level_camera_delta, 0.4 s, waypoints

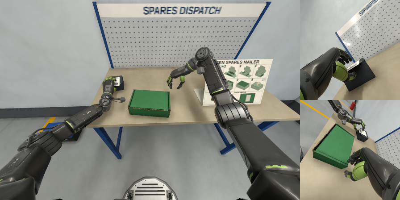R 156 388 500, 0 100 0, -98 0 22, 30, tips 15 24 125, 21 69 126, 4 69 125, -13 70 122, -28 72 109. L -264 452 616, -5 53 85, 4 85 -53, 40, tips 15 -20 124, 21 -74 125, 4 -75 125, -12 -75 121, -27 -77 109. Base. Head 0 45. Camera 533, 0 71 70, 100 0 0

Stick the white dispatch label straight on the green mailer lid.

R500500500500500500501t500500500i500500500m499500501r500500500l500500500 L499499500500500500501t500501500i500500500m500500499r500500500l500500500 B500500500
